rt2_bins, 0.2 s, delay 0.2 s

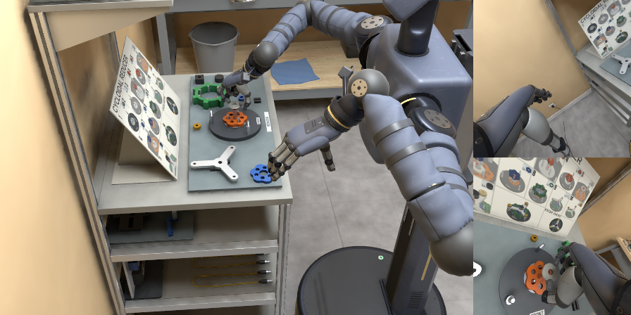R 470 -282 93, -3 1 -100, 88 -47 -3, 19, tips 17 23 107, 17 69 108, 6 45 65, -10 43 57, -22 42 52. L 340 301 335, 0 0 -100, -100 0 0, 96, tips 15 12 123, 21 -106 124, 4 -106 125, -13 -107 122, -28 -104 102. Base. Camera 481 1111 1053, -1 -76 -65, -100 3 -2

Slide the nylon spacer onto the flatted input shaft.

0 128 128 126 126 124 128 246 128 128 128 128 128 128 128 128 128 128 128 128 128 128 128 128 128 128 128 128 128 0 128 128 128 128 128 128 128 128 128 128 128 128 128 128 128 128 128 128
